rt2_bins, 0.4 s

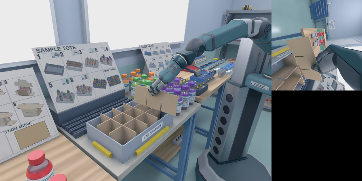R 167 -806 160, -38 -45 -81, 70 -71 7, 0, tips 16 40 124, 21 52 125, 5 53 125. Base. Camera 747 -1044 412, -89 25 -37, 26 97 3

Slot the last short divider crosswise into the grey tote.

0 96 131 126 129 127 117 255 128 128 128 128 128 128 128 128 128 128 128 128
